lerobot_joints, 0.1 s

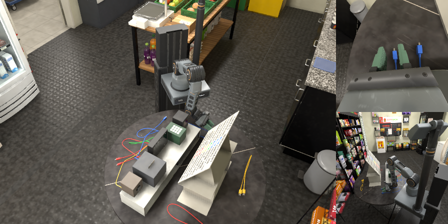R joints 5 55 136 136 68 -9, 428 88 62, 64 59 -50, 68 -73 1, 30. Torso joints 520. Base. Camera 1545 -642 1535, -66 24 -72, 33 94 1
{"j1.pos": 5.0, "j2.pos": 55.1, "j3.pos": 135.8, "j4.pos": 136.3, "j5.pos": 67.8, "j6.pos": -9.3, "grip.pos": 32, "t1.pos": 519.6, "forward.pos": 0.0, "left.pos": 0.0, "turn_left.pos": 0.0}

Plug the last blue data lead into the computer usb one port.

{"j1.pos": 5.1, "j2.pos": 55.1, "j3.pos": 135.8, "j4.pos": 136.3, "j5.pos": 67.8, "j6.pos": -9.3, "grip.pos": 29, "t1.pos": 519.6, "forward.pos": 0.0, "left.pos": 0.0, "turn_left.pos": 0.0}
